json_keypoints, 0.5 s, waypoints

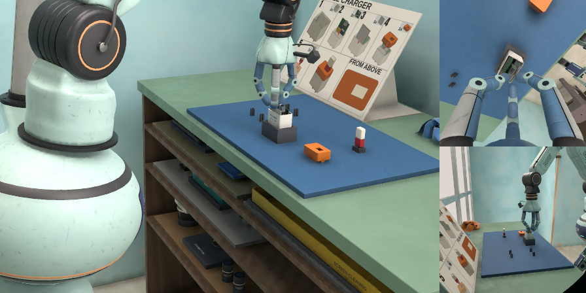R 440 211 100, 0 1 -100, -100 -7 0, 13, tips 0 -14 147, 13 7 147, -12 7 146. Base. Camera -215 -1085 545, 35 86 -36, 93 -37 2
{"arm": {"points": [439.2, 209.8, 220.1, 456.0, 212.1, 100.2, 423.3, 209.6, 100.1], "thumb": [0.0, -14.1, 146.6], "index": [12.7, 7.0, 146.7], "middle": [-12.5, 7.5, 146.3]}, "base": [0.0, 0.0, 0.000]}

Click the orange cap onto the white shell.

{"arm": {"points": [440.7, 203.9, 235.7, 457.6, 203.3, 115.8, 425.3, 206.5, 115.6], "index": [12.7, 6.9, 146.7], "middle": [-12.7, 7.9, 146.7]}}
